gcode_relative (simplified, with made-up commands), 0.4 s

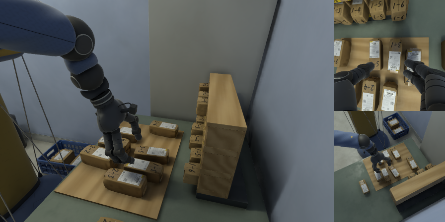R 783 -153 122, 32 16 -93, -6 -98 -19, 77, tips 0 -51 176, 15 49 178, -15 49 178. Base. Camera 972 -593 503, -15 87 -47, 98 18 2

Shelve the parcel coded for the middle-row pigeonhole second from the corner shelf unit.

G91 G1 X-81.8 Y15.5 Z-3.1 A-7.7 B-9.1 C-2.7 S87.5
M100 (thumb) 0.0 -4.0 0.0
M100 (index) 0.0 3.2 0.0
M100 (middle) 0.0 4.9 0.0
